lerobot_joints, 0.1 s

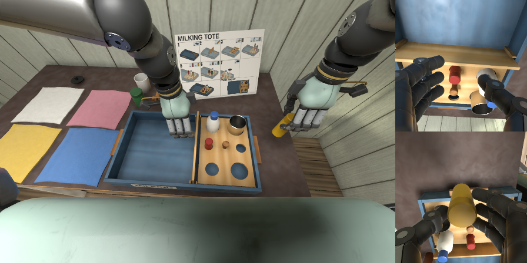R joints 156 52 -133 135 -76 36 -14, 372 -275 1034, 0 -2 -100, -100 6 0, 33, tips 0 -25 145, 23 23 146, 0 26 147, -23 22 146. L joints 126 29 -105 129 -60 24 12, 383 37 986, -1 -18 -98, 100 -6 1, 45, tips 0 32 145, 23 -30 147, 0 -31 147, -23 -31 147. Torso joints 654. Base. Head 0 58. Camera 123 -1 1366, 53 0 -85, 0 -100 0
{"right_j1.pos": 156.4, "right_j2.pos": 51.9, "right_j3.pos": -132.6, "right_j4.pos": 135.1, "right_j5.pos": -75.8, "right_j6.pos": 35.5, "right_j7.pos": -14.1, "right_grip.pos": 26, "right_thumb_x.pos": 0.0, "right_thumb_y.pos": -25.0, "right_thumb_z.pos": 145.3, "right_index_x.pos": 23.0, "right_index_y.pos": 22.6, "right_index_z.pos": 146.5, "right_middle_x.pos": 0.0, "right_middle_y.pos": 25.9, "right_middle_z.pos": 147.1, "right_ring_x.pos": -23.0, "right_ring_y.pos": 21.9, "right_ring_z.pos": 146.2, "left_j1.pos": 126.1, "left_j2.pos": 28.5, "left_j3.pos": -105.5, "left_j4.pos": 129.1, "left_j5.pos": -60.3, "left_j6.pos": 23.7, "left_j7.pos": 11.9, "left_grip.pos": 36, "left_thumb_x.pos": 0.0, "left_thumb_y.pos": 31.8, "left_thumb_z.pos": 145.1, "left_index_x.pos": 23.0, "left_index_y.pos": -30.5, "left_index_z.pos": 146.9, "left_middle_x.pos": 0.0, "left_middle_y.pos": -30.7, "left_middle_z.pos": 146.9, "left_ring_x.pos": -23.0, "left_ring_y.pos": -30.6, "left_ring_z.pos": 146.9, "t1.pos": 653.9, "forward.pos": 0.0, "left.pos": 0.0, "turn_left.pos": 0.0, "pan.pos": 0.0, "tilt.pos": 58.1}

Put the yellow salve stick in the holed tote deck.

{"right_j1.pos": 154.1, "right_j2.pos": 49.4, "right_j3.pos": -130.5, "right_j4.pos": 137.1, "right_j5.pos": -72.7, "right_j6.pos": 34.7, "right_j7.pos": -8.5, "right_grip.pos": 23, "right_thumb_x.pos": 0.0, "right_thumb_y.pos": -22.9, "right_thumb_z.pos": 144.7, "right_index_x.pos": 23.0, "right_index_y.pos": 21.9, "right_index_z.pos": 146.4, "right_middle_x.pos": 0.0, "right_middle_y.pos": 23.6, "right_middle_z.pos": 146.7, "right_ring_x.pos": -23.0, "right_ring_y.pos": 21.4, "right_ring_z.pos": 146.1, "left_j1.pos": 127.9, "left_j2.pos": 35.0, "left_j3.pos": -108.2, "left_j4.pos": 128.7, "left_j5.pos": -62.7, "left_j6.pos": 26.0, "left_j7.pos": 4.3, "left_grip.pos": 38, "left_thumb_x.pos": 0.0, "left_thumb_y.pos": 34.0, "left_thumb_z.pos": 145.2, "left_index_x.pos": 23.0, "left_index_y.pos": -33.1, "left_index_z.pos": 146.9, "left_middle_x.pos": 0.0, "left_middle_y.pos": -33.3, "left_middle_z.pos": 146.9, "left_ring_x.pos": -23.0, "left_ring_y.pos": -33.2, "left_ring_z.pos": 146.9, "t1.pos": 655.7, "forward.pos": 0.1, "left.pos": 0.2, "turn_left.pos": 0.0, "pan.pos": 0.0, "tilt.pos": 58.1}
